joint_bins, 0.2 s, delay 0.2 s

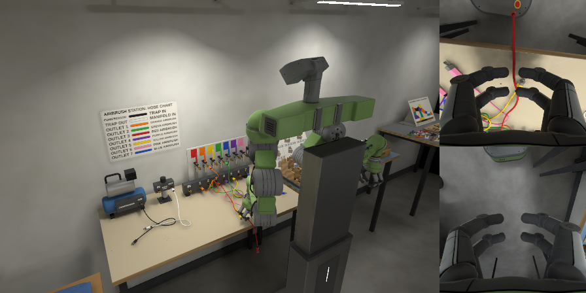R joints 102 -41 85 74 105 165 7, 15 -511 195, 0 0 -100, 100 -8 0, 25, tips 18 -21 131, 18 21 130, -18 21 131, -18 -21 131. L joints -29 -63 63 91 24 -98 -25, 293 111 32, 18 2 -98, -10 99 0, 13, tips 18 16 129, 18 -14 128, -18 -13 128, -18 13 128. Torso joints 831. Base. Camera -710 814 982, 81 -43 -39, -48 -88 -3

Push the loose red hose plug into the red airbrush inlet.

129 128 128 128 128 128 127 51 128 128 128 128 128 128 128 128 128 128 128 128 126 130 125 126 124 134 129 15 128 124 128 128 131 128 128 131 128 128 125 128 128 128 128 128
